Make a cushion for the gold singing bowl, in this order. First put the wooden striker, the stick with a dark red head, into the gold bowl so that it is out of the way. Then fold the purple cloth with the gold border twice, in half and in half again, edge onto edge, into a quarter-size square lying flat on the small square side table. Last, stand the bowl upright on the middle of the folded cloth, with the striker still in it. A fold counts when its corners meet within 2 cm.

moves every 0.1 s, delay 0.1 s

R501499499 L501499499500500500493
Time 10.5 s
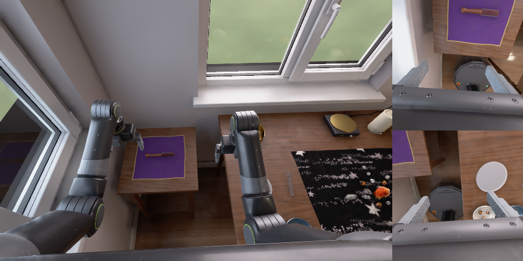C552 R536667343500600500600500504110e544636274 L434668355500600500600500504110e430630283

R499498501500499500500 L501499498500499500500
R495496504501497501500 L500499496501497500486
R489493510502494501500 L500500493501494500500
R483489516502490501500 L500500490502490500489
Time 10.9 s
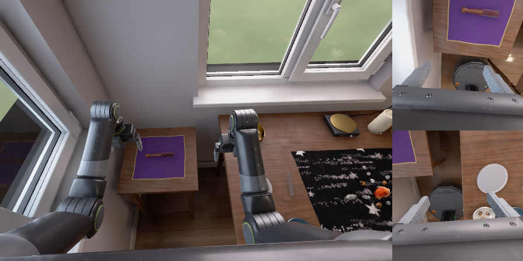C552 R535666344499600501600501507110e544636275 L434668354500600501600500507096e430631283

R477486523503487502500 L499501487503487500500
R473483527504485503500 L499501485503485499493
R471481529504483503500 L500501484503483499500
R470481530504483503493 L499501483503483500493
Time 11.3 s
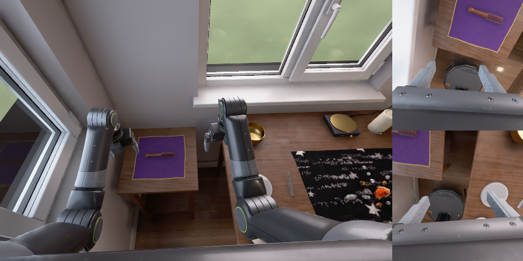C552 R523659357495600505595503531110e538629287 L433668348500600505595498531082e430635274

R470481528504483503500 L499501483503483500500
R471481526505483503491 L500500484503483499492
R471481523505483503500 L500500484503483499500
R471481519504483503491 L499501483503483500493
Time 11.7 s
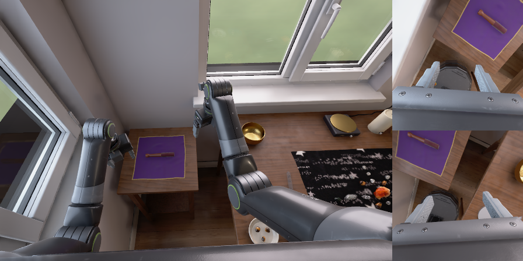C552 R511652368490599509585504552094e535623295 L433669342500600509585496552067e431637268

R471481515504483503500 L499501483503483500500
R471481511504483504491 L500501483503483499493
R472481508505483504500 L500501483503483499500
R472481508505483503492 L500501484503483500493
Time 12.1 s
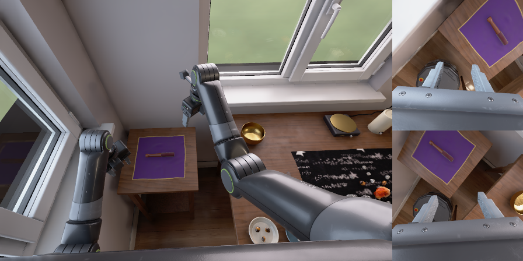C552 R497644375483598511568504573076e531615303 L432670334497599513569492572053e432640259

R472481508504483503500 L499500484503483500500
R472481508504483503491 L499501483503483500493
R472481508504483503500 L500501483503483500500
R472480508504483503491 L500501484503483499493
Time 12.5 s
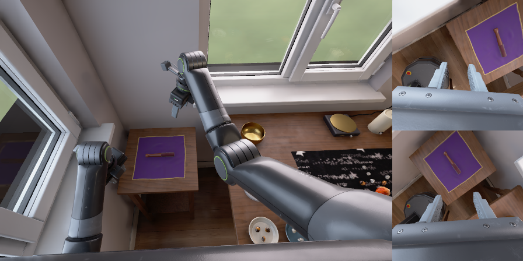C552 R483635380475596511543501590059e525605310 L431670327493598517544488589039e436642248

R472481507504483503500 L499501484503483499500
R472481507505483503492 L499501483503483500494
R472480507504483504500 L499500483503483500500
R472480507504483504500 L500500483503483500500
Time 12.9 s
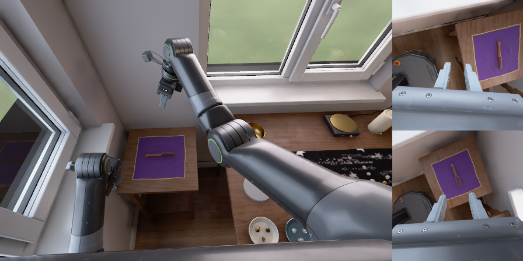C552 R471628383469595510521497598042e522597314 L431671321490598519522483596026e438643242

R475482507504485503500 L500501484502485500500
R479485505504487502500 L500501486502487500500
R485488504503490502500 L499500490502490500500
R491491501502493502500 L500500493501493500500
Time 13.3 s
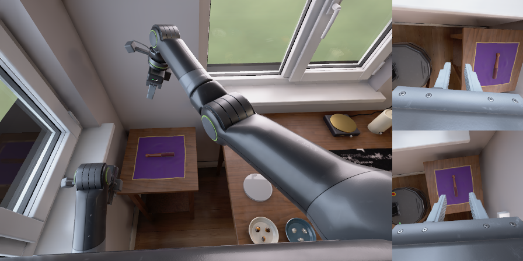C552 R459621387463593507498492600042e518579321 L430671314486597520499480598026e443643234

R496494500 L501500496501496500500
hold
L501499499500500500500
L501499499
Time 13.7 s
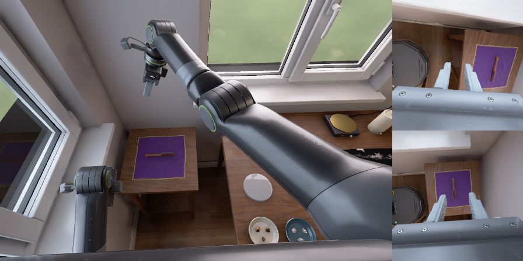C552 R458620388462592506495491600042e517576321 L430672314485597520496479598026e443643233

hold
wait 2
R503498495 L502499498
L502498498
R503499496
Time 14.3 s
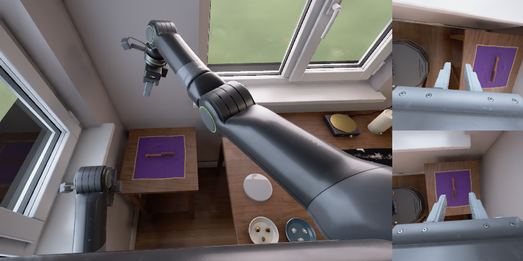C552 R458620387462592507496491600042e518577321 L430672313485597520496479598026e444643233

L501499499
hold
hold
L501500499
R502502497e500497502 L501502499e498503503
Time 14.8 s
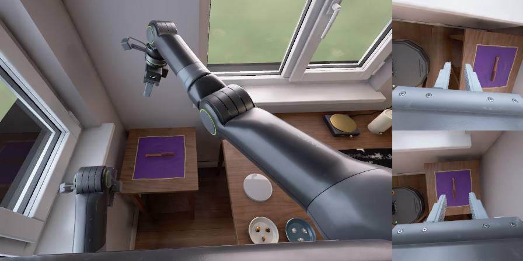C552 R458620387462592507496491600042e518578321 L430671313485597520496479598026e444643233

R502506497e500501502 L501505499e498507503
R502509498e500505502 L501509499e498511503
R502511498e500508502 L501512499e499514503
R502514498e500512502 L501515499e499517503
